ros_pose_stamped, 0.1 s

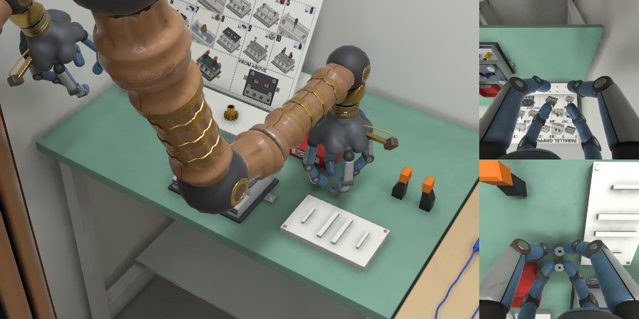R 645 -186 45, 0 -1 -100, -80 60 0, 32, tips 0 -26 179, 26 0 179, 0 26 178, -26 0 178. L 380 303 221, 46 7 -88, -72 61 -33, 50, tips 0 35 179, 35 0 179, 0 -35 179, -34 0 179. Base. Camera -348 -800 1102, 56 50 -66, 67 -74 0
right_pose: {position: {x: 0.6455, y: -0.1858, z: 0.0446}, orientation: {x: 0.450, y: -0.893, z: 0.003, w: 0.000}}
right_gripper: {position: 0.0321}
right_thumb: {thumb_x: 0.0000, thumb_y: -0.0262, thumb_z: 0.1787}
right_index: {index_x: 0.0255, index_y: 0.0001, index_z: 0.1786}
right_middle: {middle_x: 0.0000, middle_y: 0.0255, middle_z: 0.1781}
right_ring: {ring_x: -0.0257, ring_y: 0.0000, ring_z: 0.1783}
left_pose: {position: {x: 0.3804, y: 0.3035, z: 0.2209}, orientation: {x: -0.433, y: 0.869, z: -0.076, w: 0.228}}
left_gripper: {position: 0.0498}
left_thumb: {thumb_x: 0.0000, thumb_y: 0.0348, thumb_z: 0.1792}
left_index: {index_x: 0.0350, index_y: 0.0000, index_z: 0.1789}
left_middle: {middle_x: 0.0000, middle_y: -0.0346, middle_z: 0.1789}
left_ring: {ring_x: -0.0341, ring_y: 0.0000, ring_z: 0.1787}
base: {forward: 0.0000, left: 0.0000, turn_left: 0.000}

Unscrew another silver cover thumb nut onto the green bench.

right_pose: {position: {x: 0.6449, y: -0.1857, z: 0.0506}, orientation: {x: 0.450, y: -0.893, z: 0.002, w: 0.002}}
right_gripper: {position: 0.0330}
right_thumb: {thumb_x: 0.0000, thumb_y: -0.0263, thumb_z: 0.1787}
right_index: {index_x: 0.0267, index_y: 0.0001, index_z: 0.1790}
right_middle: {middle_x: 0.0000, middle_y: 0.0263, middle_z: 0.1790}
right_ring: {ring_x: -0.0257, ring_y: 0.0000, ring_z: 0.1780}
left_pose: {position: {x: 0.3803, y: 0.3035, z: 0.2210}, orientation: {x: -0.433, y: 0.869, z: -0.076, w: 0.228}}
left_gripper: {position: 0.0491}
left_thumb: {thumb_x: 0.0000, thumb_y: 0.0345, thumb_z: 0.1783}
left_index: {index_x: 0.0349, index_y: 0.0000, index_z: 0.1785}
left_middle: {middle_x: 0.0000, middle_y: -0.0344, middle_z: 0.1784}
left_ring: {ring_x: -0.0344, ring_y: 0.0000, ring_z: 0.1784}
base: {forward: 0.0002, left: 0.0000, turn_left: 0.000}
